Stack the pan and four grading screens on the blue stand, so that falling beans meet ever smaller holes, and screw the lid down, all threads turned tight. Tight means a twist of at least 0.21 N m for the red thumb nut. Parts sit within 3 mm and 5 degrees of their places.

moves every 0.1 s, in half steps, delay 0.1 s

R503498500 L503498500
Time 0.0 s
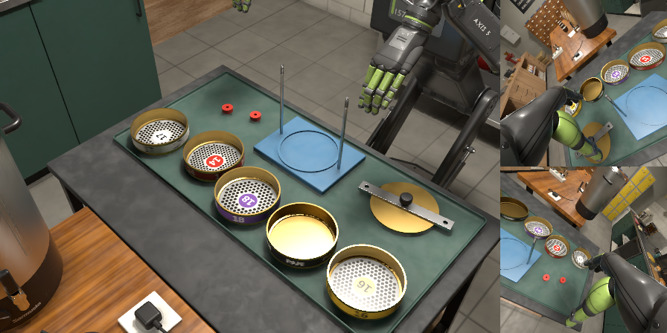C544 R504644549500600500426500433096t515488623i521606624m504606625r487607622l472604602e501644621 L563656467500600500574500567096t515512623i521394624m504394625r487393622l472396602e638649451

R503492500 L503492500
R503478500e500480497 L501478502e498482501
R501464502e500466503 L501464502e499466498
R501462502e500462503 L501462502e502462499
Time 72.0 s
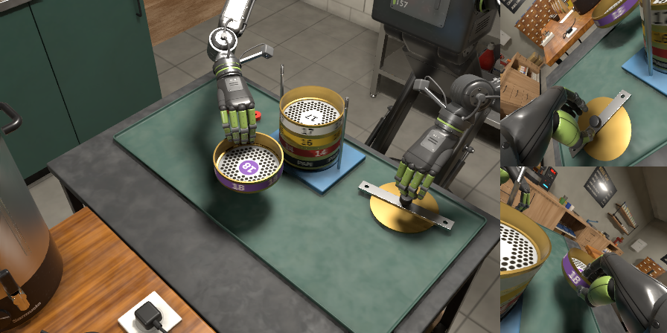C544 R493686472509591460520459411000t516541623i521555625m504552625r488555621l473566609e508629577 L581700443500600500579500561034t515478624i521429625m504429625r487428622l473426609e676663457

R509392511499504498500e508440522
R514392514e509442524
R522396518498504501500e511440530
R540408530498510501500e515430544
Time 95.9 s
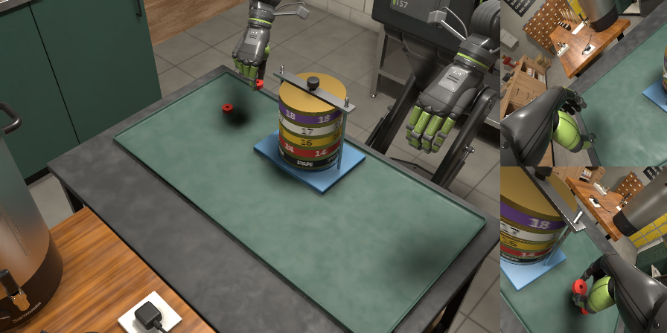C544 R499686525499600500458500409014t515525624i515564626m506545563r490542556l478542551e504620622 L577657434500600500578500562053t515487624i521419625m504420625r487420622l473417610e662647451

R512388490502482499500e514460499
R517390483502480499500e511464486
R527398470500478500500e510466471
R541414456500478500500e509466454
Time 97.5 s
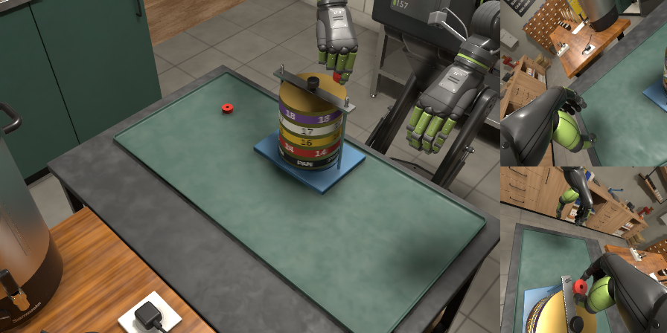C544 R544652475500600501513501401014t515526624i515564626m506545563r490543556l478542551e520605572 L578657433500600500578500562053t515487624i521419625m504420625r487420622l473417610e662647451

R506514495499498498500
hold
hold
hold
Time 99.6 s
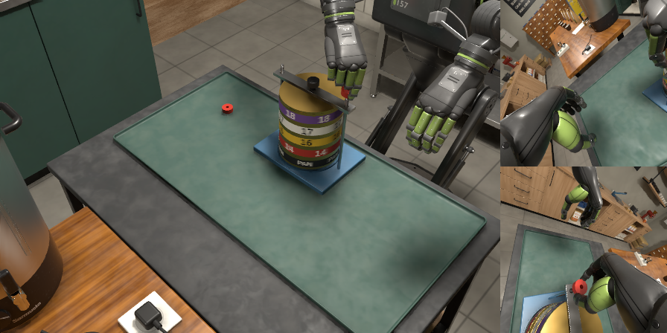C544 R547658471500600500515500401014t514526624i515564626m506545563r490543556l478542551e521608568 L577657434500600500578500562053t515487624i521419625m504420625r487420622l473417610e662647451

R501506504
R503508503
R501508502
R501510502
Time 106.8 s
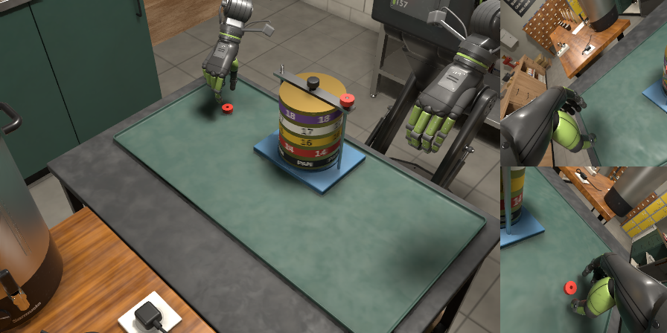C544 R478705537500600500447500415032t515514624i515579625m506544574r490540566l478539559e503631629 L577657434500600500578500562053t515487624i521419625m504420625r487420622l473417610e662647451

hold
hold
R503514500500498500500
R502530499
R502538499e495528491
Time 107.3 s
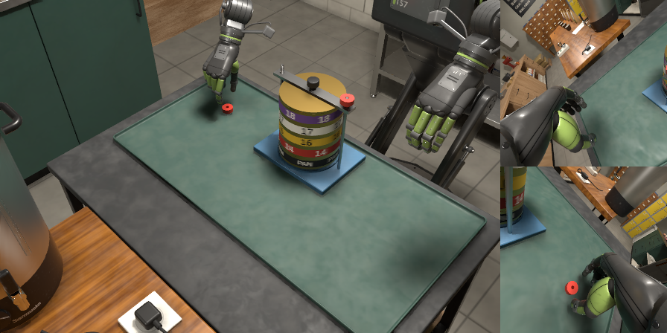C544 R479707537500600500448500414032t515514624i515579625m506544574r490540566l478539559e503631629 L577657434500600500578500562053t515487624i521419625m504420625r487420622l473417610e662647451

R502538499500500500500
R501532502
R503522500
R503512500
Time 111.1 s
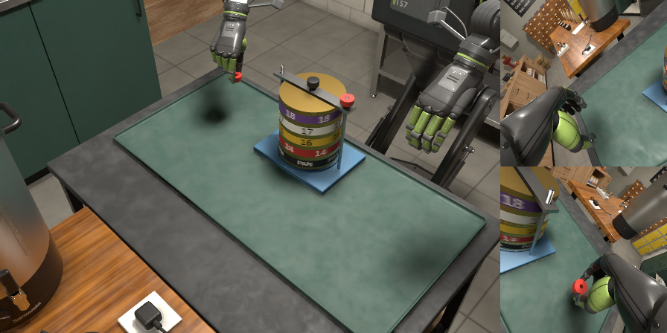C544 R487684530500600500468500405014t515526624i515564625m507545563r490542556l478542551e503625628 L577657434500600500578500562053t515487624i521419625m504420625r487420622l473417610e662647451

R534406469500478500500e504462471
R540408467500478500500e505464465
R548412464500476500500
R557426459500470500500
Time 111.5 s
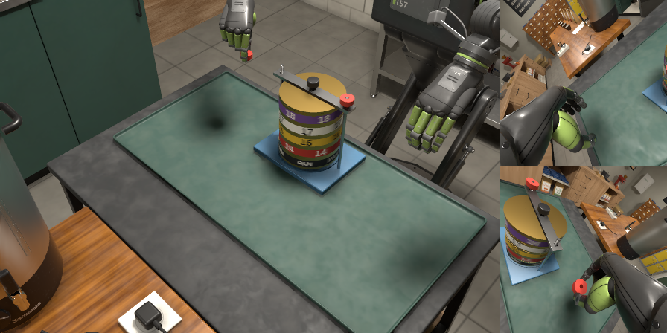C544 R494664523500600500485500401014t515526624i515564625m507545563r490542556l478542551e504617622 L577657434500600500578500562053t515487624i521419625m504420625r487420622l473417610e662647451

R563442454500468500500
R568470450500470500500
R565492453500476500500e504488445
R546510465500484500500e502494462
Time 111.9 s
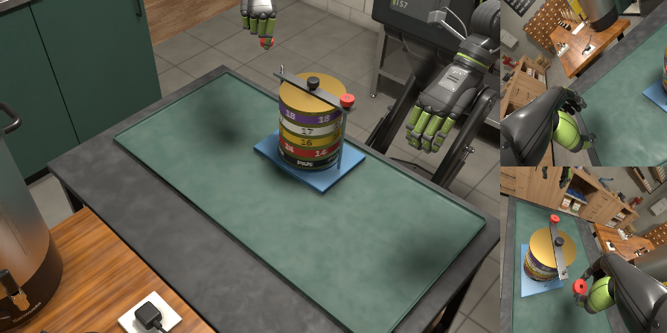C544 R507652512499600500507500400014t515526624i515564625m507545563r490542556l478542551e505613611 L577657434500600500578500562053t515487624i521419625m504420625r487420622l473417610e662647451

R525518483
R509514495499498498500
hold
R500498503
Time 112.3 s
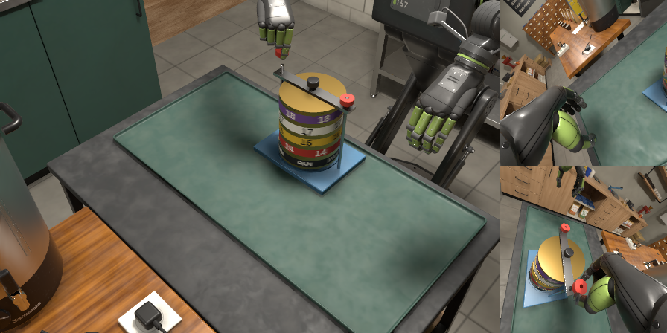C544 R514655507499600501515501401014t515526624i515564625m507545563r490542556l478542551e505613606 L577657434500600500578500562053t515487624i521419625m504420625r487420622l473417610e663647451

hold
hold
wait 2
R501500504
hold
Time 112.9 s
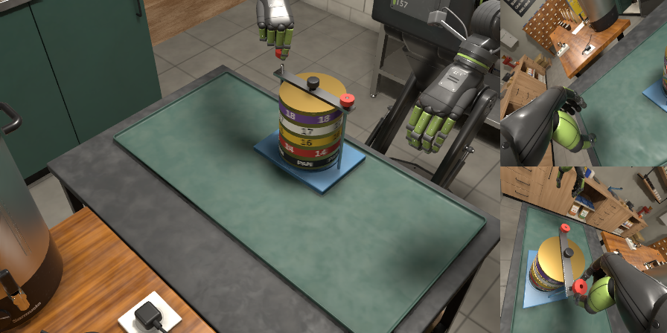C544 R514655507500600500515500401014t515526624i515564625m507545563r490542556l478542551e505613606 L577657434500600500578500562053t515487624i521419625m504420625r487420622l473417610e663647451

hold
hold
R500502500
R502506496
R502508493
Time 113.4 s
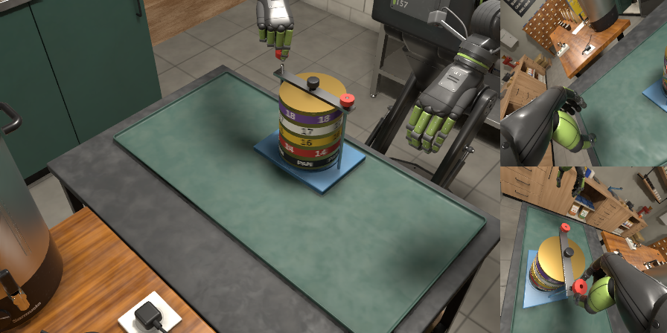C544 R514656507500600500515500401014t515526624i515564625m507545563r490542556l478542551e505613606 L577657434500600500578500562053t515487624i521419625m504420625r487420622l473417610e662647451

R501508494
hold
hold
hold
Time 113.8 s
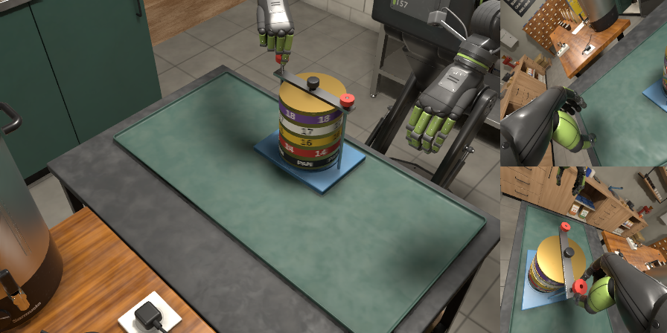C544 R514657505499600500515500401014t515526624i515564625m507545563r490542556l478542551e505614604 L577657434500600500578500562053t515487624i521419625m504420625r487420622l473417610e662647451

R501500504
R503502503
R501506502t500514497r500501500
R501506502
R501508502
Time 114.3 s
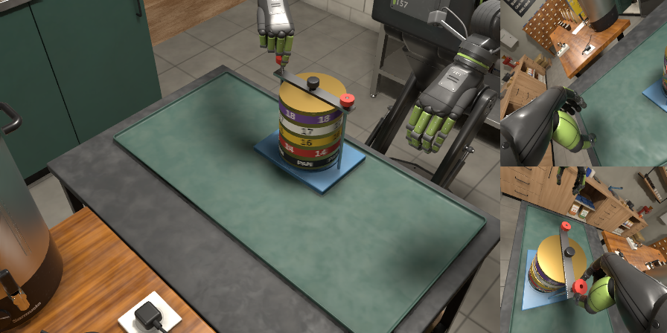C544 R514658505500600500515500401014t515526624i515564625m507545563r490542556l478542551e505614604 L577657434500600500578500562053t515487624i521419625m504420625r487420622l473417610e662647451

R501508502
R500510503
R500510503
R501510502
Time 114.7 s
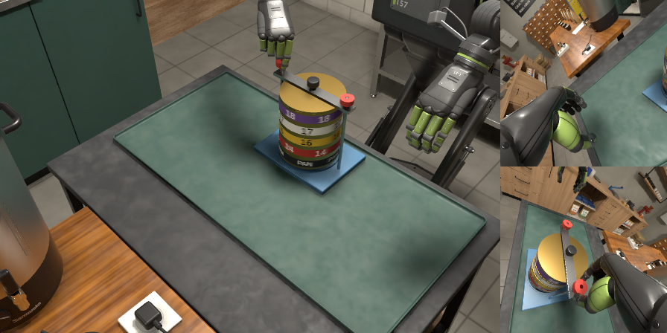C544 R514661505499600500515500401014t515526624i515564625m507545563r490543556l478542551e504615604 L577657434500600500578500562053t515487624i521419625m504420625r487420622l473417610e662647451

R503510503
R503510503
R500510503
R500506503
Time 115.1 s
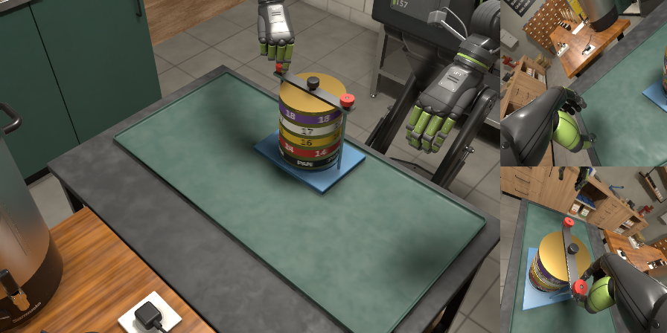C544 R514663505499600500515500401014t514526624i515564625m507545563r490543556l478542551e504616604 L577657434500600500578500562053t515487624i521419625m504420625r487420622l473417610e662647451

R501498502
hold
hold
hold
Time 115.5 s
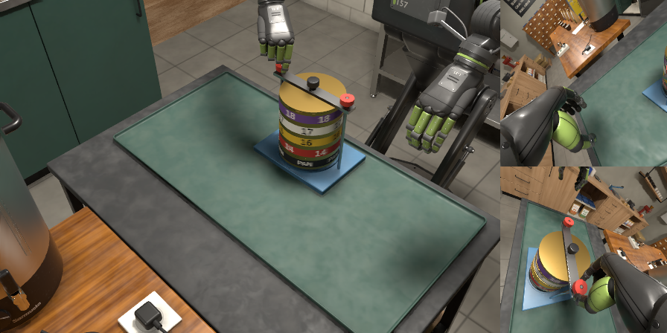C544 R514663505500600500515500401014t514525624i515564625m507545563r490543556l478542551e504616604 L577657434500600500578500562053t515487624i521419625m504420625r487420622l473417610e662647451

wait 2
R500498503500526500500
R498498501500554500500
R497498503498574501500
R497500503498582501500e526444484
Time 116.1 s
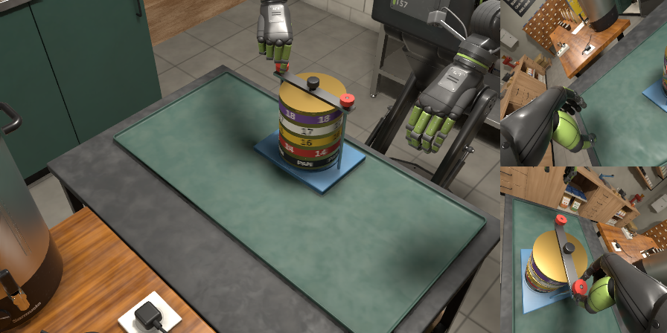C544 R514663505500600501496501400014t514525624i515564625m507545563r490543556l478542551e505613605 L577657434500600500578500562053t515487624i521419625m504420625r487420622l473417610e662647451

R497500503500572500500t502515496
R497500503500556500500
R497500503500534500500
hold
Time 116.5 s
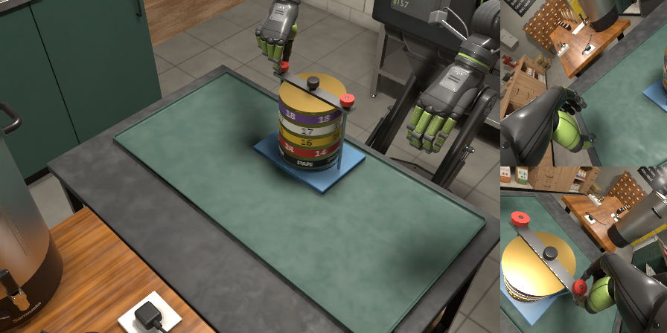C544 R514663505500600501451500413014t514525624i515564625m507545563r490543556l478542551e510604601 L578657434500600500578500562053t515487624i521419625m504420625r487420622l473417610e662647451

hold
hold
Lt500501501i500498501m500502499
Lt500508501i499490501m500516491r501508498l500503500
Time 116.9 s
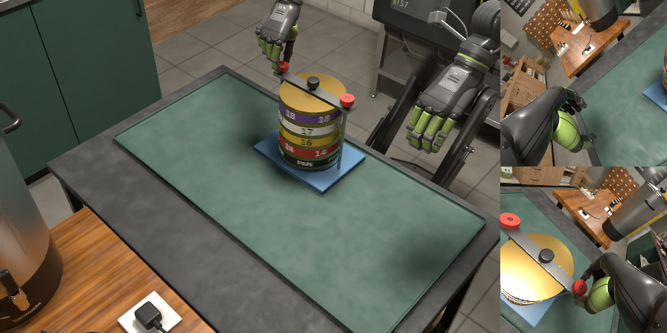C544 R513663505499600501442500418014t515525624i515563625m507545562r490543556l478542551e510603600 L578657434500600500578500562053t515487624i521419625m504420625r487420622l473417610e662647451

Lt500517501i496482500m501532474r501528483l503523495
Lt500521499i495480498m501532457r502540459l506542475
Lt500517498i496485497m503520464r502530453l505537459
Lm501506480r502512466l502519457
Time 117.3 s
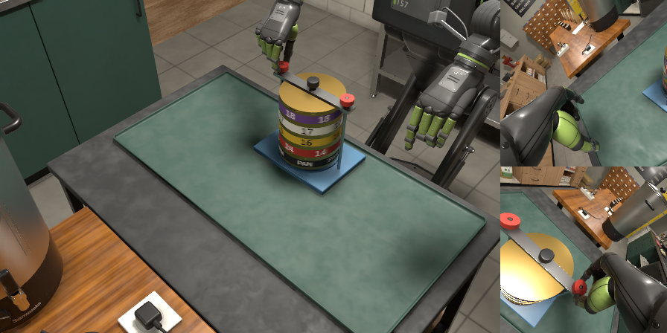C544 R513663505499600501442500418014t515525624i515563625m507545562r490543556l478542551e510603600 L578657434500600500578500562062t515503625i517402626m505451599r488448604l476442603e662647451

Lm500502493l500502476
Lm500500495l500500490
Rt502514497i502490497 Lt500497501i499504501m500500495r500499495l501500496
Rt501506499i501496499 L491496515500496500500t500489501i499512501m500499497
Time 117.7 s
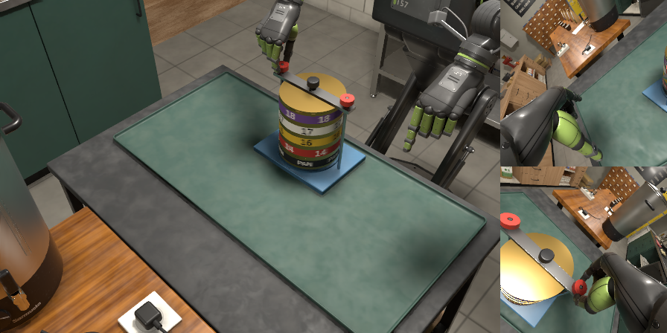C544 R513663505499600501442500418014t515525624i515563625m507545562r490543556l478542551e510603600 L578657434500600500578500562070t515512623i516396624m506457578r490460570l478461562e662647451

Rt500499500i500501500 L478494531500492500500i500512501
R500500503499474498500t500497500i500503500 L462494549500486500500t500488500i500509499
R500500503499442498500t500496500i500505500e482530528 L449494565500480500500t500489500i500509500
R498500504500424500500t500488500i500515500m500499504r500499502l501498502 L441492579500476500500t500488500i500511500
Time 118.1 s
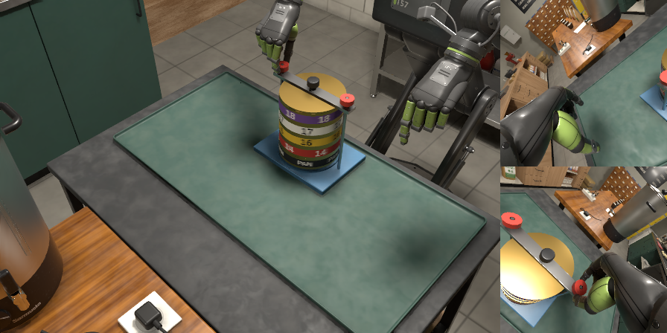C544 R514663505499600501448500415017t515523625i515565625m507545562r490543556l478542551e510604601 L573656439500600500574500567052t515500624i515409626m506456575r490460566l479461559e657647450

R498496504500422500500m500499506r500498506l500499503 L439490583500474500500t500496500i500504500e416468504
R503496503499422498500t500495500i499509500m500500506r500500505l501498505e487526503 L439492581500476500500t500486499i501513499m500500498r500500498l500500499e422446509
R504496502497420500500m500500506r500499503l500499504e481558490 L439494581500476500500t500496500i500503500m500500499r500501500l500500501e422434515
R504498502498420501500m500500506r500500502 L442496578500474500500t500496500l500500501e422432522
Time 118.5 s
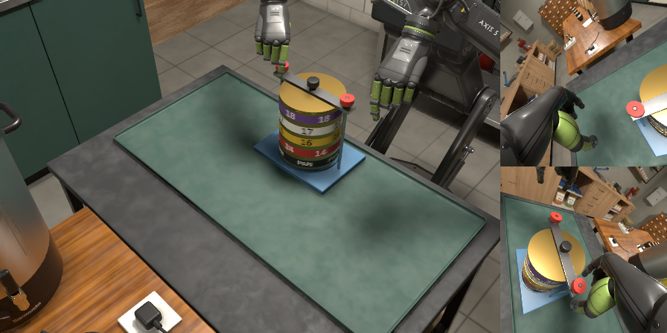C544 R513663505500600501502501400034t515512625i515579625m507544568r490541561l478540554e506611605 L560655456500600500561500579037t515490624i515419625m506456574r490460566l479461559e640640451

R500500503500424500500r500500502l500500502 L446496573500474500500m500500501r500500501l500500501e424426531
R503498503499446498500r500500502 L459516557500482500500e446448526
R507502505r500500502l501500502 L475542533500490500500e475478513
R507500505r500500502 L491544515
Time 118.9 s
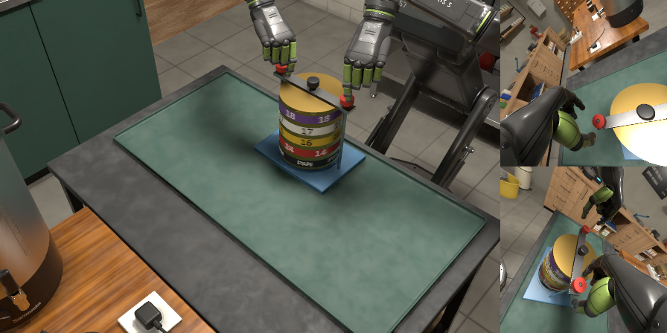C544 R513664506500600500551500414033t515514625i515579625m507544574r490541563l478540558e503622599 L548656470500600499546500589032t515485624i515421626m506456574r490460566l479461560e625626456

Rr500500502 L501528504
R504498502 L503514500
Rr500499501
hold
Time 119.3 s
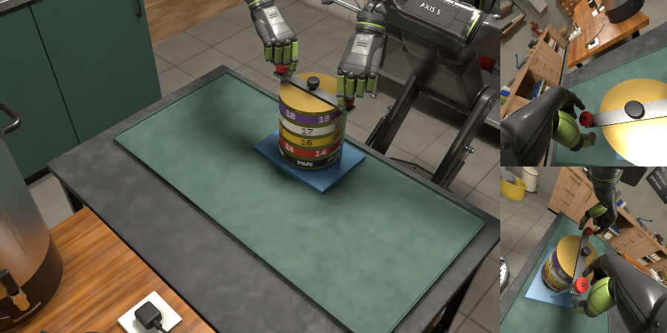C544 R514664506500600500553500415033t515514625i515579625m507544574r490541565l479540559e503623600 L547663472500600499545500589032t515485624i515421626m506456574r490460566l479461560e624627457

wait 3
R503498500
R504498499 L504498499
hold
hold
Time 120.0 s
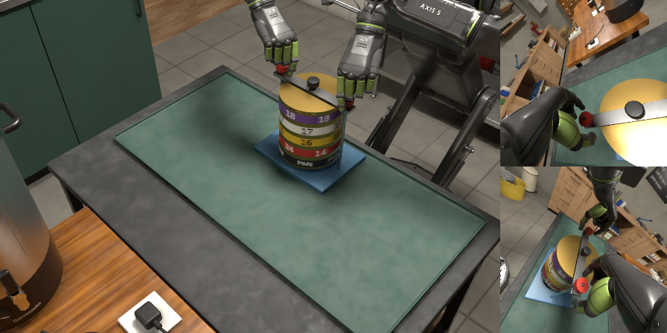C544 R514664506500600500553500415033t515514625i515579625m507544574r490540566l479540559e503623600 L547663472500600500545500589032t515485624i515421626m506456574r490460566l479461560e624627457

hold
R493494511 L500498516e494488505
R482492520 L498498530e489476509
R476492522 L499496534e485482510
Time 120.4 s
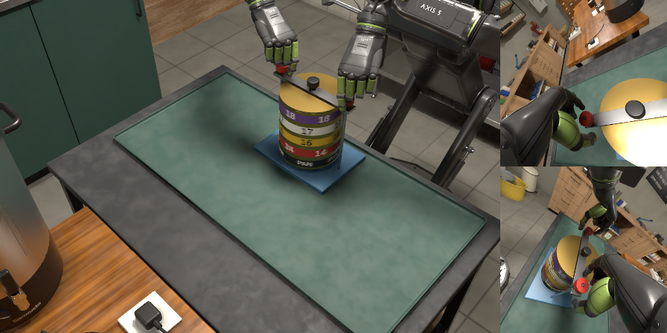C544 R514664506500600500553500415033t515514625i515579625m507544574r490540566l479540559e503623600 L547664473500600500545500589032t515485624i515421626m506456574r490460566l479461560e624626457

R477496519 L501496533e486488509
R478500518i501497500 L504498530e491488508
R482500520i501493500 L507498528500500500500i501507500e491488508
R488498523i501490500 L512498524i500510499e498486504
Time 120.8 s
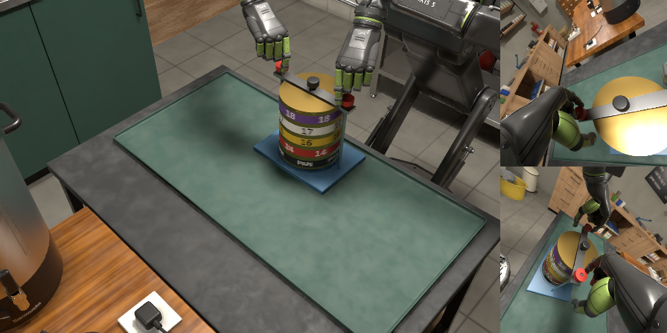C544 R509663509500600500553500415036t515514625i514586625m507544574r490540566l479540559e502624603 L547663478500600499545501589035t515485624i515414626m506456574r490460566l479461560e621623459

R496498527i502487500 L519500523i500512499e504486502
R506498529i503485500 L525498518i499513499e508486501
R516498529i504484500 L530498512i498512499e514484499
R527500524i504488500 L531498500e519484498
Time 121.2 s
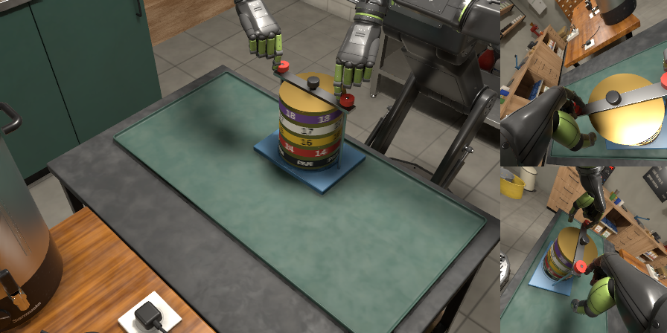C544 R505663513500600499551499414034t515514625i513582625m507544574r490540566l479540559e502624607 L548664483500600499546501589033t515486624i517420625m506456574r490460566l479461560e622619459

R527498511i502497500 L530498489i498503500e522488495
R521500501i499505500 L519498482i499497501e518498493
R517502496i498507501 L509500480i500494501e513502494
R516502495i499506501 L504500479e513502494
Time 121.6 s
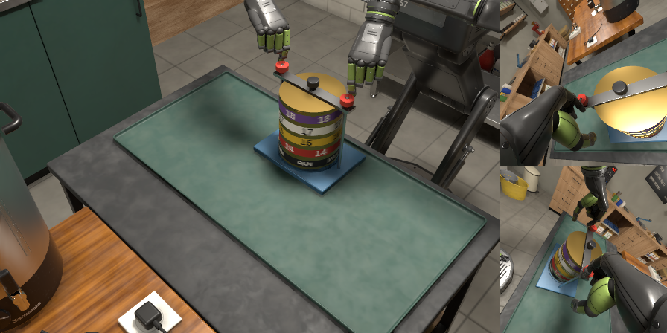C544 R511663517500600499552500415029t515514625i516573625m507544574r490540566l479540559e502624610 L554663482500600499545501589029t515486624i515427625m506456574r490460566l479461560e627617459

R518500488i499508501 L499500477i500491501
R516498479i499508500 L493502475i499487501
R510498474i499509500 L487502475i499483501
R501498473 L479504478i499478501
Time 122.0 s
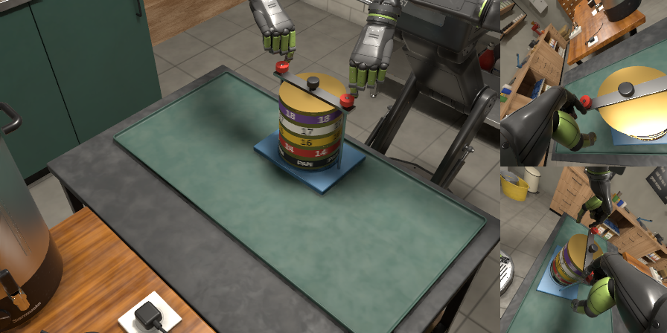C544 R514663516500600500553500415030t515514625i516575626m507544574r490540566l479540559e502623608 L554663479500600499545501589025t515485624i516434624m506456574r490460566l479461560e628617458

R491502474i499506500 L472504484i499475501
R484502480i500501500 L468506492i499471501
R477502485i500497500 L467508501i500469501
R475502492 L469510510i501469500
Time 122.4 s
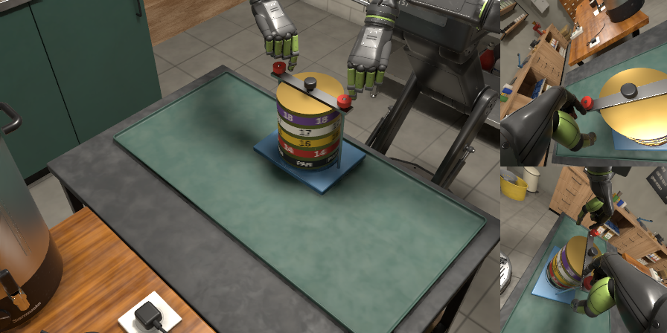C544 R514663511500600500553500415034t515514625i514583626m507544574r490540566l479540559e502623603 L552662477500600499544501590026t515485624i515433624m506456574r490460566l479461560e627617458

R473504499 L470512517i502470499
R474502506 L478514518i503473498
R476500512i500498500 L487516516i504475498
R480502516 L500514510
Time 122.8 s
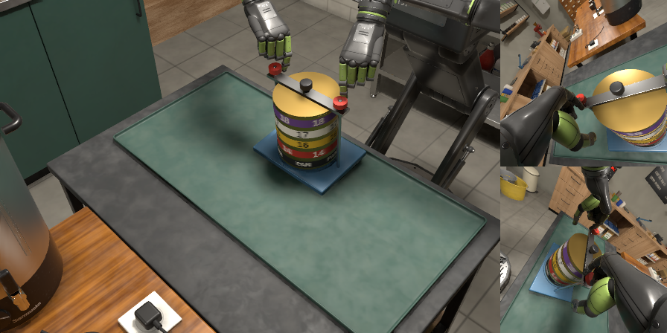C544 R510663511500600500553500415035t515514625i515583626m507544574r490540566l479540559e502624603 L548662481499600498544502590033t515486624i514418625m506456574r490460566l479461560e622617460

R485502517i498494499 L509508505i502485498
R493502516i498494499 L517502502i501490499
R499500514i496494499 L519500498i500493499
R508498509i497500500 L518498490i498494499
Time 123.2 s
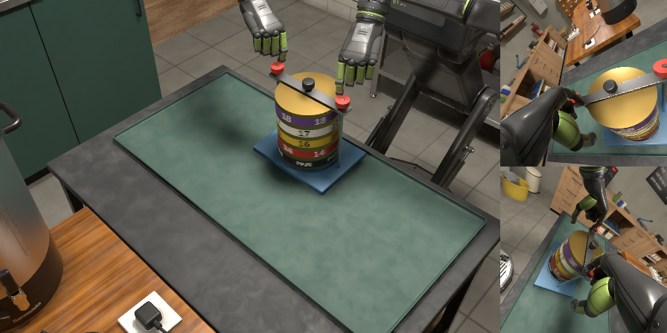C544 R508663515500600500554500416031t515514625i517577625m507544574r490540566l479540559e501625607 L549664484500600499545501589037t515486624i518411625m506456574r490460566l479461560e622617460

R517498505i497504500 L520498481i496492499
R524498501i498504500e502490509 L524498475i494494499
R530498499i499505500 L526498468i493494499
R529496492i499506500 L522500464i491493499
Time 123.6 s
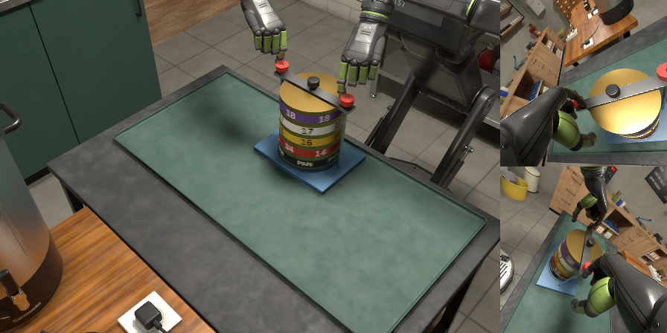C544 R509663517500600500552499415030t515514625i514575625m507544574r490540566l479540559e502624609 L551664484500600500547501588034t515486624i522417626m506456574r490460566l479461560e625617459

R523498484i500507500 L515502459i491489499
R515498475 L503504459i492483499e504498499
R504500473i500506501 L488506466i494479499
R491502476 L472504481i496480499
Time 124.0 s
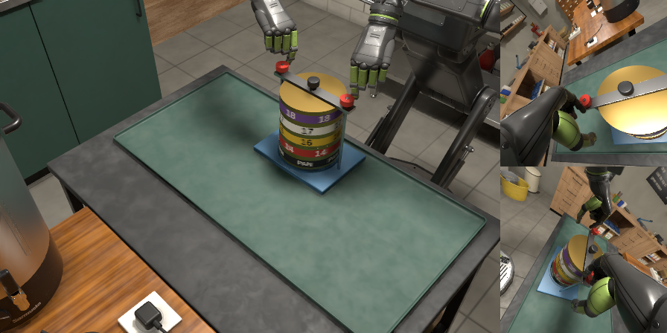C544 R515663515500600500553500415032t515514625i515578625m507544574r490540566l479540559e502623607 L555663479500600499545501589029t515485624i514427625m506456574r490460566l479461560e629618457

R486504483i500500501 L472502497i499493499
R487500490i500497500 L479496509i502508501
R486498496 L487494516i503512501
R483498498i500494499 L491496518i503511501
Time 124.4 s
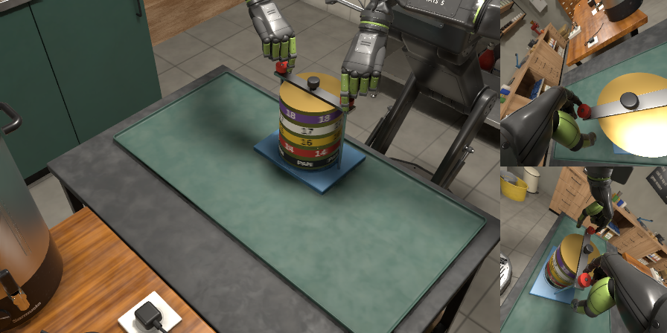C544 R512663510500600500553500415035t515514625i515585626m507544574r490540566l479540559e502624603 L549664476500600500545500590038t515486624i512410625m506456574r490460566l479461560e626618458

R478498502i500492499 L491498518i502509500
R479498509i500491499 L495498522i502511500
R481498518i500490500 L501500527i502512500
R486496527i501489500 L510500528i501513499
